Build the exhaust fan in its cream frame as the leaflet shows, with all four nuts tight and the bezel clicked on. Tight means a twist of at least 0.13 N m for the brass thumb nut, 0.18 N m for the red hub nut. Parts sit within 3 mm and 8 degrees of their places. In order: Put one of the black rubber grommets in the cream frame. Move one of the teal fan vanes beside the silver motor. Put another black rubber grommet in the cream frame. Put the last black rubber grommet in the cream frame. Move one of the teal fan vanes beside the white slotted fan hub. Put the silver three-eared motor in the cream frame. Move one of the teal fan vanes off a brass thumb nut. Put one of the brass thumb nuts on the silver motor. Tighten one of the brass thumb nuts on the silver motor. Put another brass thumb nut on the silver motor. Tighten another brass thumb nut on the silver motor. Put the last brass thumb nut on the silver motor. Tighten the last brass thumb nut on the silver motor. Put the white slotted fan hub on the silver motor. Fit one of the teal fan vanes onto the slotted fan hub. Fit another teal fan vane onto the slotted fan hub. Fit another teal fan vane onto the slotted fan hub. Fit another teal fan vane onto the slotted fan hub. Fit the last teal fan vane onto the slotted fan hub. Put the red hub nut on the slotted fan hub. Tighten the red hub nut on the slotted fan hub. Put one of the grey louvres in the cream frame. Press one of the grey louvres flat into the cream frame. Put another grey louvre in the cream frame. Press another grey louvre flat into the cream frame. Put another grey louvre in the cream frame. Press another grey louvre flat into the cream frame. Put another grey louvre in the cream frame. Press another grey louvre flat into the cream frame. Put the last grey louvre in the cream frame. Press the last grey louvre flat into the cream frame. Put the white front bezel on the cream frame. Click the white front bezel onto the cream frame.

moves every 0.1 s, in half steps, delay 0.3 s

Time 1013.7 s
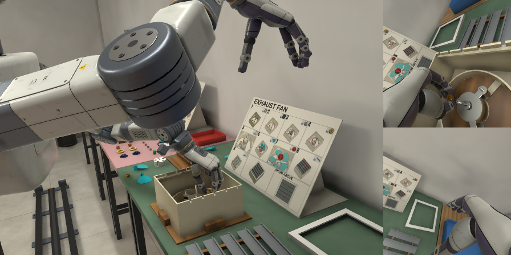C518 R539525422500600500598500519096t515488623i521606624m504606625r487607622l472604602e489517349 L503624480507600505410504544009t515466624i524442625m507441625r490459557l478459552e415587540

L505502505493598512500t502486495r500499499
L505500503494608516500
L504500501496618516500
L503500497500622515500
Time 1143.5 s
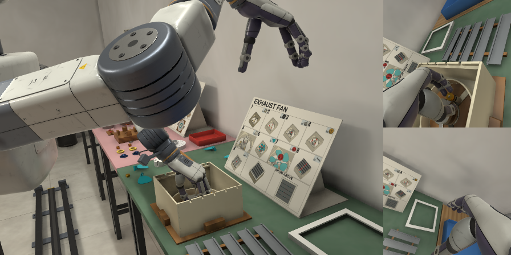C518 R539525422500600500598500519096t515488623i521606624m504606625r487607622l472604602e489517349 L492624465504600504403503525023t515473625i524435625m506435626r490459565l479462558e434559547

L499500496512424499500
L497498497508462500500
hold
hold
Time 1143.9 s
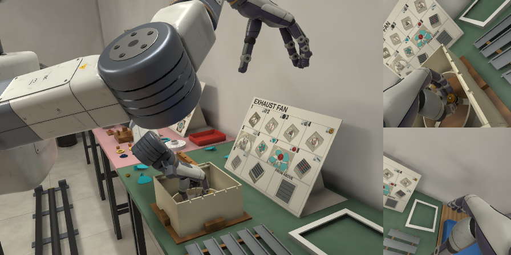C518 R539525421500600500598500519096t515488623i521606624m504606625r487607622l472604602e489517348 L492624465500599512412506453022t515472625i524435625m506435626r490459566l479461559e445573529

L501502502
Lt500494500i500505500m500505500
hold
Lt500494500i500505500m500506500
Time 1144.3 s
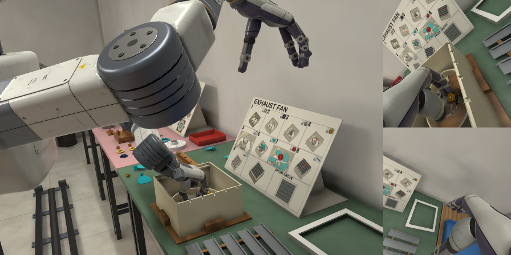C518 R539525422500600500598500519096t515488623i521606624m504606625r487607622l472604602e489517348 L492624465499599514416507445022t515472625i524435625m506435626r490459566l479461559e447575524

Lt500494500i500501500m500506500
Lt500499500m500506500
Lm500503499
Lt500490496i499506498m500504497r500500499
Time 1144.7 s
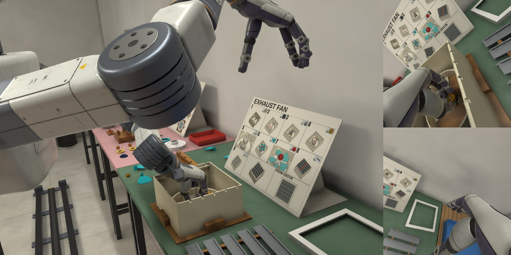C518 R539525421500600500598500519096t515488623i521606624m504606625r487607622l472604602e489517348 L492624465499599515416507446012t515467625i524438626m506441626r490459566l479461559e447575524

Lt501482494i498510497m500506496r500500497l500500497
hold
Lt501482494m500507497r500500497l501500497
L500498500498510501500i498509497r500500497l501499498
L501500502496532499500i498510497l501499498
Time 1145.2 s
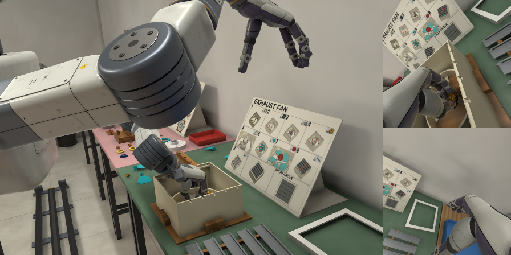C518 R539525422500600500598500519096t515488623i521606624m504606625r487607622l472604602e489517348 L492624465499599515416507446009t515465625i524439625m506443625r490459565l479461559e447575524

L499500502492558500500t502482494m499508496r500500497l500500498e473464565
L499500504488582501500t502480493m499508496l500500498
L499500504488598503500t502478491i498511496m499509495r500500497l500500498
L499500502492608502500t502476490i498513495m500509495l500499498e443434589
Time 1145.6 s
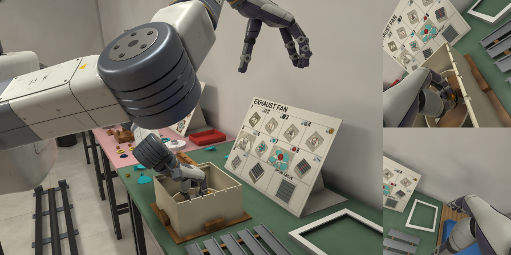C518 R539525421500600500598500519096t515488623i521606624m504606625r487607622l472604602e489517348 L492624465499599514414506449009t515465625i524439626m506443625r490459561l479460555e446574526

L498498501496608501500t501477491m500509496r499499498
L498498501498608501500l500499499e472422553
L498498499499604498500t500478491l500499499
L495498497501596496500t499478491r500499499
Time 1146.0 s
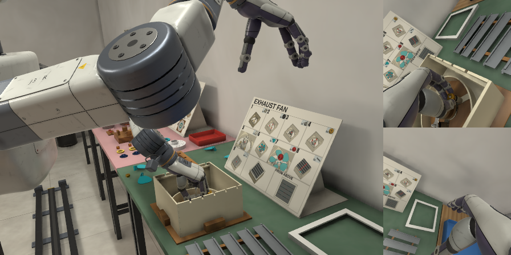C518 R539525422500600500598500519096t515488623i521606624m504606625r487607622l472604602e489517348 L492624465504600506401503512007t517464624i524439626m505444624r491460558l479460552e437564543

L495498495504588491500e530414496
L495498495505576488500
L493498496507564488500
L493498496507554488500
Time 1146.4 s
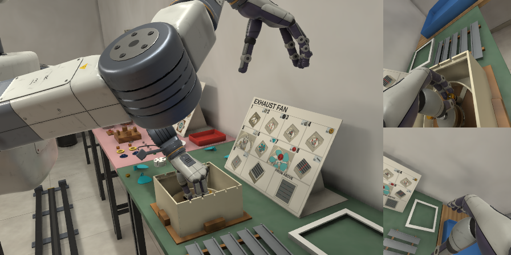C518 R539525422500600500598500519096t515488623i521606624m504606625r487607622l472604602e489517348 L492624466508600503431503572007t517463624i524439626m505444625r490459557l478458551e435549550

L493500498509550487500e523464484
L493500498506536492500
hold
Lt496478491i498514495m500506497r500499499
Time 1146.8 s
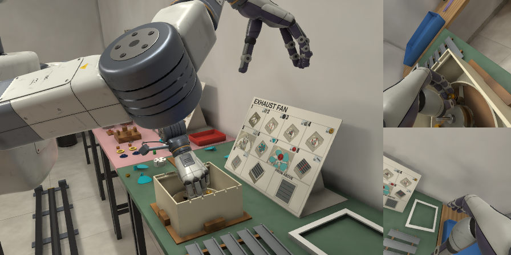C518 R539525422500600500598500519096t515488623i521606624m504606625r487607622l472604602e489517348 L492624465518598502470504595007t517463624i524439626m505445625r490458556l478458551e441534547

L495500497501502502500
hold
hold
hold
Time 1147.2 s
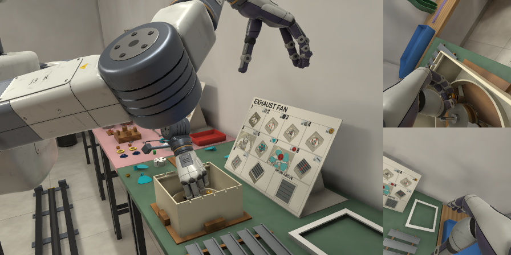C518 R539525422500600500598500519096t515488623i521606624m504606625r487607622l472604602e489517348 L493624465522598501485502599006t518464624i524439626m505446624r490458556l478458551e442533546

Re500500500 L495500495499492502500t497486495i498508497m500503498e498504501
L495500495497482505500t500498500i500501500m500501500
L495500497496466509500t500502500i500498500m500498500
L495500497493454514500t500503499i500496500m500496500
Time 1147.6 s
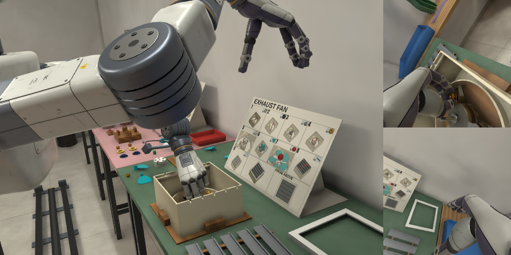C518 R539525422500600500598500519096t515488623i521606624m504606625r487607622l472604602e489517348 L493624465522598501485502599006t517464624i524439626m505446624r490457556l478458551e442533546

L497502497492446517500t499506499i500493499m500491500r500501501l500501501
L498502499491440515500t498507499i500496500m501490501r500503503
L498502501493430512500t498504500i500499500m501489502r500502506l500502505
L502502501494418508500i499502500m502493501l500501504
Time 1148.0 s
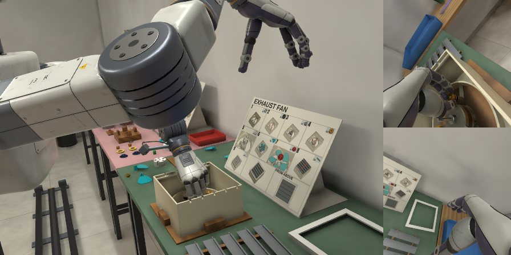C518 R539525421500600500598500519096t515488623i521606624m504606625r487607622l472604602e489517348 L492624465517599502466504594011t517467625i524437626m505444624r490457556l478458551e441535547

L504500499495404503500m501499501r500500503l501502504
L504500499498394501500m500502500r500500502l501501504e505582470
L503498497502388499500r500500502
L503498497506386498500r500500502
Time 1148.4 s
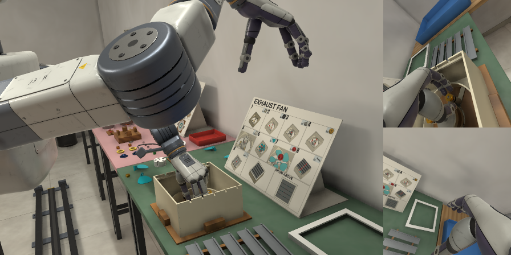C518 R539525422500600500598500519096t515488623i521606624m504606625r487607622l472604602e489517348 L492624465507600503428503569024t516472624i524434625m506432625r490460561l478460555e435549550

L503500495510384497500m500501500r500500502l500500501e562570403
L501502496514384496500r500500502
L500500494514408496500r500500502
L497500495510448499500
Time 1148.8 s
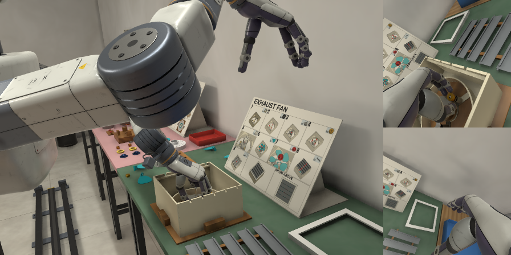C518 R539525422500600500598500519096t515488623i521606624m504606625r487607622l472604602e489517348 L492624465504600505401503513023t515472624i523435625m506434625r490460563l479461558e438565542

hold
hold
hold
Lt500496500i500504500m500505500
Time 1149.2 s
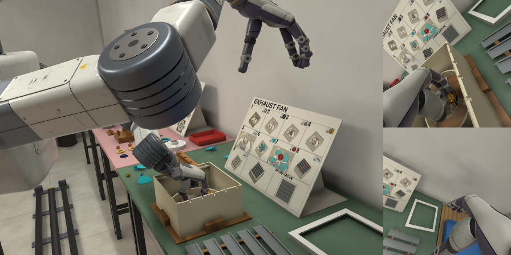C518 R539525421500600500598500519096t515488623i521606624m504606625r487607622l472604602e489517348 L492624465499599514416507447023t515472624i523435625m506435625r490460566l479461559e447575525

hold
Lt500496500i500504500m500505500
Lt500496500i500499500m500505500
L500500500t499496500i500499500m500505500
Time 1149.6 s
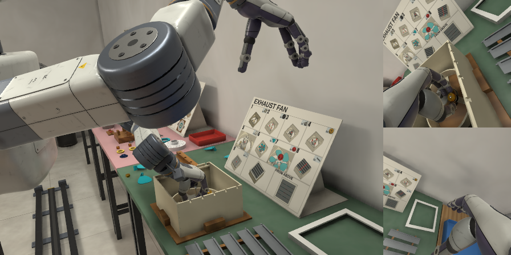C518 R539525422500600500598500519096t515488623i521606624m504606625r487607622l472604602e489517348 L492624465499599514416507446021t515471624i523435625m506436625r490460566l479461559e447575524

Lt499496500m500505500
Lt500498500i500502500m500502499
Lt501493497i499505498m500504497r500500498l500499499
L500500500500504500500t501488496i499507498m499506496r500500497l501500497
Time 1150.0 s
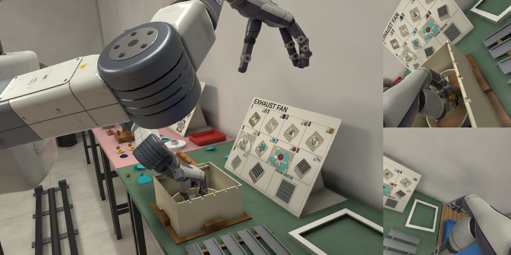C518 R539525422500600500598500519096t515488623i521606624m504606625r487607622l472604602e489517348 L492624465499599515416507446013t515466624i524436626m506442626r490460566l479461559e447575524

L500500500496522499500t501487495m499507496l501499497e492484527
L501500502494544500500t501486495i499507498r500500497
L499500502490568501500r500500497l501499498
L499498502490584503500t501484494i499507498m500507497l500500498e456448584
L501498502490590503500t500482493i499509497m500507497r500500497l500500498
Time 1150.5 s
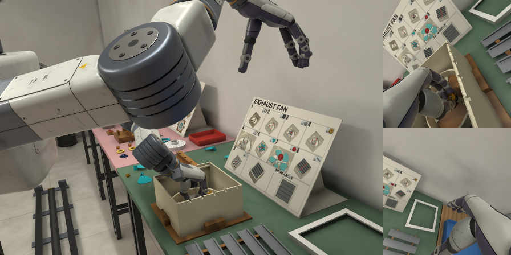C518 R539525421500600500598500519096t515488623i521606624m504606625r487607622l472604602e489517348 L492624465499599514414507450009t515465624i523438625m506444625r490460563l479461557e447574525

L500498500492592502500t500480492i499511496m500507497l500500498
L499500498496594499500t499488496i499508497m501501500r500499497l500499498e460442560
L499500496498592499500i498510497m501497502l500499498
L499500496499594498500t498487495
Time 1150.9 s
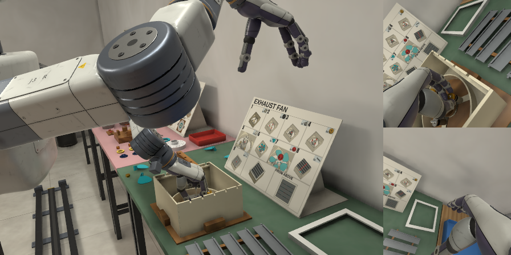C518 R539525422500600500598500519096t515488623i521606624m504606625r487607622l472604602e489517348 L492624465503600508400503498006t516463623i524438625m505447623r490460560l479460554e439565540

L497500495499592498500t497485494i498513496r499499499l500499499e508422516
L496500493504590493500t497483493i498515495m500496502r499499499l500499499
L493500489508584490500i498516494
L494500491508558490500t501484494i497518494m501496503r500499499
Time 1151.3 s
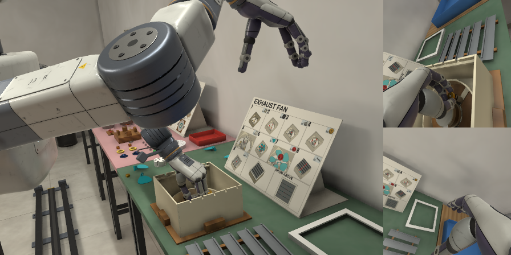C518 R539525422500600500598500519096t515488623i521606624m504606625r487607622l472604602e489517348 L492624466507600504418503557004t518462623i524436626m506451621r491459558l479459552e434553550

L496500491503528495500
L494502493
hold
hold
